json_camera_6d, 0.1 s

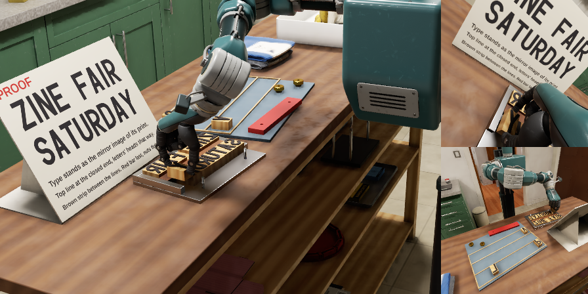R -79 34 1402, 4 91 41, -82 -20 53, 23, tips 16 21 124, 15 73 125, 7 45 63, -10 43 56, -22 42 51. Base. Camera 664, -5 -91 -41
{"arm": {"position": [-0.079, 0.034, 1.402], "rotation": [-0.564, 0.363, -0.742, -0.824, -0.200, 0.530], "gripper": 0.023, "thumb": [0.016, 0.021, 0.124], "index": [0.015, 0.073, 0.125], "middle": [0.007, 0.045, 0.063], "ring": [-0.010, 0.043, 0.056], "little": [-0.022, 0.042, 0.051]}, "base": [0.000, 0.000, 0.000]}

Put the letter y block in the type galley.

{"arm": {"position": [-0.078, 0.036, 1.403], "rotation": [-0.561, 0.366, -0.743, -0.827, -0.201, 0.525], "gripper": 0.008, "thumb": [0.016, 0.032, 0.122], "index": [0.016, 0.062, 0.124], "middle": [0.007, 0.045, 0.063], "ring": [-0.011, 0.043, 0.055], "little": [-0.022, 0.042, 0.051]}, "base": [0.000, 0.000, 0.000]}
